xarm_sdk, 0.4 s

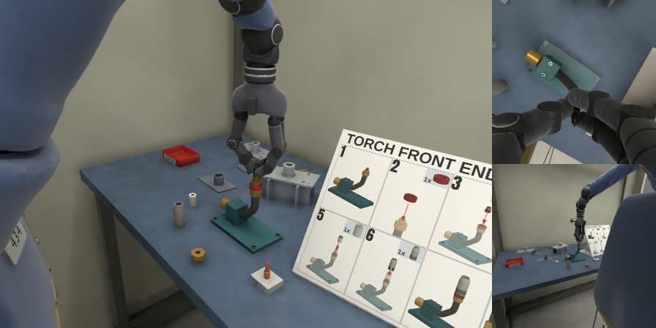R 587 98 177, -1 -1 -100, 65 -76 0, 0, tips 0 -12 176, 15 2 175, -15 12 178. Camera 212 -502 495, 46 79 -41, 87 -49 2
arm.set_servo_cartesian([587.1, 98.1, 176.7, 179.9, 0.6, 40.8])
arm.set_gripper_position(0)
arm.move_thumb(0.0, -12.2, 176.4)
arm.move_index(15.2, 2.2, 174.8)
arm.move_middle(-15.2, 12.0, 178.2)

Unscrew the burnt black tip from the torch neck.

arm.set_servo_cartesian([582.4, 99.3, 176.8, 180.0, 0.4, 86.7])
arm.move_thumb(0.0, -6.0, 174.3)
arm.move_index(15.2, 1.7, 174.8)
arm.move_middle(-15.2, 5.2, 175.3)
